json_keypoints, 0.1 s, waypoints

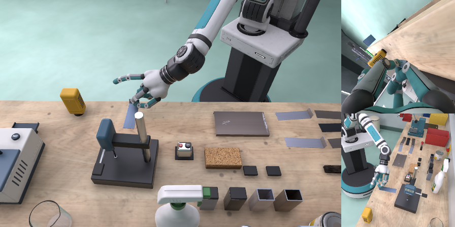R 802 8 66, 56 -48 -68, 69 72 5, 0, tips 0 -4 145, -20 7 93, 7 9 146, -4 7 143, -86 -28 147. Camera 1090 499 687, -42 -45 -78, -72 69 -1
{"arm": {"points": [734.8, 65.6, 147.1, 794.9, 0.7, 65.4, 808.7, 15.2, 66.5], "thumb": [0.0, -4.0, 144.8], "index": [-19.9, 6.6, 93.4], "middle": [7.1, 9.4, 145.7], "ring": [-3.9, 7.2, 142.9], "little": [-85.5, -27.8, 146.7]}}

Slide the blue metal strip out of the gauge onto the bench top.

{"arm": {"points": [727.4, 58.9, 128.7, 787.1, -6.8, 47.3, 801.0, 7.6, 48.4], "thumb": [0.0, 13.3, 132.8], "index": [-20.0, 6.7, 94.0], "middle": [0.8, 1.9, 139.1], "ring": [3.7, -5.2, 133.2], "little": [-85.5, -27.9, 146.7]}}
